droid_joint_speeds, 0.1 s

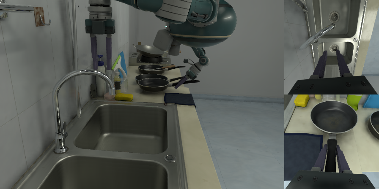R joints -1 72 -119 101 -71 -78 -25, 49 -355 893, 67 -5 -74, -7 -100 0, 28. L joints 90 68 -77 94 91 -103 120, 336 342 1164, -1 0 -100, -100 -7 1, 30. Torso joints 716. Camera 152 1007 1318, 8 -94 -34, -100 -9 2

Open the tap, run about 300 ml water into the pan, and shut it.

[-0.03, 0.29, -0.03, 0.41, -0.13, -0.11, -0.16, 0.99, 0.00, 0.00, 0.00, 0.00, 0.00, 0.00, 0.00, 0.63, 0.000]
